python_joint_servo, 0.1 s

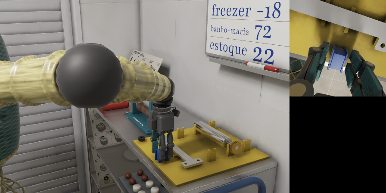R joints 126 69 42 120 93 72 50, 605 -406 51, 0 0 -100, -9 -100 0, 44. Torso joints 694. Base. Camera 88 -1170 546, 48 82 -30, 86 -51 -2
arm.servo_j([2.197, 1.208, 0.726, 2.089, 1.630, 1.254, 0.874])
arm.gripper.move(0.044)
torso.move(0.694)
base.move(0.000, 0.000, 0.000)

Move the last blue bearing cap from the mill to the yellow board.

arm.servo_j([2.211, 1.210, 0.730, 2.092, 1.641, 1.268, 0.873])
